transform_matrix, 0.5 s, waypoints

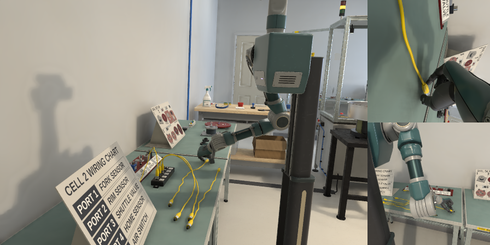R 242 -429 13, -31 -64 -71, 90 -43 -1, 14, tips 15 27 125, 15 68 126, 7 43 74, -10 40 66, -22 39 59. Base. Camera 459 1193 535, -5 -98 -18, -100 4 3
matrix: 0.303 0.901 -0.311 0.242 0.638 -0.434 -0.636 -0.429 -0.708 -0.006 -0.706 0.013; gripper: 0.014; thumb: 0.015 0.027 0.125; index: 0.015 0.068 0.126; middle: 0.007 0.043 0.074; ring: -0.010 0.040 0.066; little: -0.022 0.039 0.059
base: 0.000 0.000 0.000

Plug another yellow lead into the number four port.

matrix: 0.303 0.901 -0.311 0.242 0.638 -0.434 -0.636 -0.428 -0.708 -0.005 -0.706 0.014; gripper: 0.001; thumb: 0.015 0.036 0.125; index: 0.016 0.058 0.127; middle: 0.006 0.043 0.074; ring: -0.010 0.041 0.065; little: -0.021 0.039 0.059
